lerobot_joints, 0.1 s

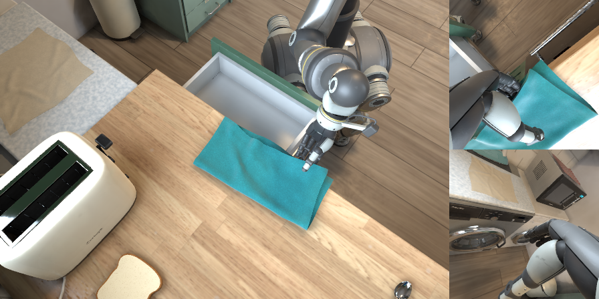R joints 108 23 -92 110 -119 87 -91, 550 23 1115, 1 0 -100, 100 0 1, 81, tips 13 -10 103, 18 89 104, 3 89 105, -11 90 102, -24 88 86. L joints 33 18 77 107 -5 -109 145, 293 673 957, 60 64 -47, 30 37 88, 56, tips 12 -5 105, 17 -74 105, 3 -74 105, -10 -75 102, -23 -75 92. Torso joints 265. Camera 481 965 1696, -1 -43 -90, -99 9 -4
{"right_j1.pos": 107.5, "right_j2.pos": 22.7, "right_j3.pos": -91.7, "right_j4.pos": 110.0, "right_j5.pos": -118.6, "right_j6.pos": 87.3, "right_j7.pos": -91.5, "right_grip.pos": 100, "right_thumb_x.pos": 12.5, "right_thumb_y.pos": -10.3, "right_thumb_z.pos": 103.3, "right_index_x.pos": 17.7, "right_index_y.pos": 89.0, "right_index_z.pos": 104.3, "right_middle_x.pos": 3.3, "right_middle_y.pos": 89.5, "right_middle_z.pos": 105.3, "right_ring_x.pos": -10.5, "right_ring_y.pos": 89.9, "right_ring_z.pos": 102.2, "right_little_x.pos": -23.7, "right_little_y.pos": 87.8, "right_little_z.pos": 85.8, "left_j1.pos": 32.5, "left_j2.pos": 17.9, "left_j3.pos": 77.4, "left_j4.pos": 106.9, "left_j5.pos": -5.5, "left_j6.pos": -109.0, "left_j7.pos": 144.7, "left_grip.pos": 70, "left_thumb_x.pos": 12.4, "left_thumb_y.pos": -4.8, "left_thumb_z.pos": 104.5, "left_index_x.pos": 17.5, "left_index_y.pos": -73.8, "left_index_z.pos": 105.3, "left_middle_x.pos": 3.3, "left_middle_y.pos": -73.8, "left_middle_z.pos": 105.2, "left_ring_x.pos": -10.4, "left_ring_y.pos": -74.6, "left_ring_z.pos": 102.2, "left_little_x.pos": -22.8, "left_little_y.pos": -75.3, "left_little_z.pos": 91.6, "t1.pos": 265.0}

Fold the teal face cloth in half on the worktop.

{"right_j1.pos": 107.5, "right_j2.pos": 22.7, "right_j3.pos": -91.7, "right_j4.pos": 110.0, "right_j5.pos": -118.6, "right_j6.pos": 87.3, "right_j7.pos": -91.5, "right_grip.pos": 100, "right_thumb_x.pos": 12.5, "right_thumb_y.pos": -10.3, "right_thumb_z.pos": 103.3, "right_index_x.pos": 17.8, "right_index_y.pos": 89.0, "right_index_z.pos": 104.3, "right_middle_x.pos": 3.3, "right_middle_y.pos": 89.5, "right_middle_z.pos": 105.3, "right_ring_x.pos": -10.6, "right_ring_y.pos": 89.9, "right_ring_z.pos": 102.2, "right_little_x.pos": -23.7, "right_little_y.pos": 87.8, "right_little_z.pos": 85.8, "left_j1.pos": 32.6, "left_j2.pos": 17.9, "left_j3.pos": 77.3, "left_j4.pos": 106.9, "left_j5.pos": -5.5, "left_j6.pos": -108.9, "left_j7.pos": 144.8, "left_grip.pos": 67, "left_thumb_x.pos": 12.4, "left_thumb_y.pos": -6.8, "left_thumb_z.pos": 104.5, "left_index_x.pos": 17.5, "left_index_y.pos": -71.8, "left_index_z.pos": 105.3, "left_middle_x.pos": 3.3, "left_middle_y.pos": -71.8, "left_middle_z.pos": 105.2, "left_ring_x.pos": -10.4, "left_ring_y.pos": -72.6, "left_ring_z.pos": 102.2, "left_little_x.pos": -22.8, "left_little_y.pos": -74.3, "left_little_z.pos": 91.6, "t1.pos": 265.0}
